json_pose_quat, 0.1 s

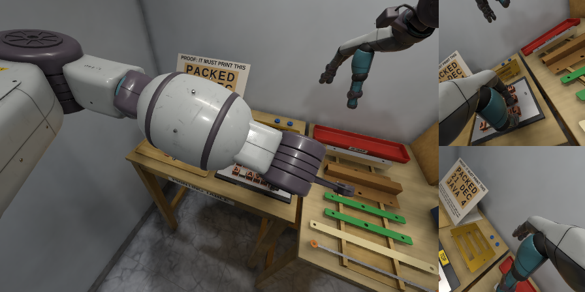R 685 -369 254, 0 0 -100, 100 0 0, 119, tips 21 -14 152, 30 130 154, 6 130 154. L 518 -183 61, 4 0 -100, -94 33 -4, 13, tips 21 -34 153, 23 -82 155, 9 -54 92. Base. Head -3 46. Camera 243 -4 490, 70 -3 -72, -5 -100 0
{"right": {"position": [0.685, -0.369, 0.254], "rotation": [0.001, -0.707, -0.707, 0.001], "gripper": 0.119, "thumb": [0.021, -0.014, 0.152], "index": [0.030, 0.130, 0.154], "middle": [0.006, 0.130, 0.154]}, "left": {"position": [0.518, -0.183, 0.061], "rotation": [0.018, -0.578, 0.816, -0.011], "gripper": 0.013, "thumb": [0.021, -0.034, 0.153], "index": [0.023, -0.082, 0.155], "middle": [0.009, -0.054, 0.092]}, "base": [0.000, 0.000, 0.000], "head": [-0.050, 0.800]}

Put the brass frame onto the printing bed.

{"right": {"thumb": [0.021, -0.013, 0.152], "middle": [0.006, 0.130, 0.155]}, "left": {"position": [0.523, -0.183, 0.074], "rotation": [0.006, -0.578, 0.816, -0.005], "index": [0.023, -0.081, 0.155], "middle": [0.008, -0.054, 0.092]}}
